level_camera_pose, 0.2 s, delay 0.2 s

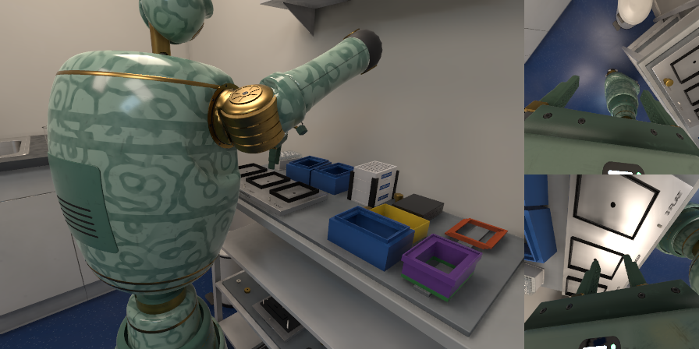R 42 276 910, -8 99 8, -33 5 -94, 42. L -347 182 1096, 0 100 0, 96 0 -27, 110. Base. Camera 400, 0 33 94, 100 -1 0
R511569478492599508467505406042 L413545524500600500596500473110 B500500500

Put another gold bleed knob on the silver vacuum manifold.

R532569464489599511451505413042 L413545524500600501596500473110
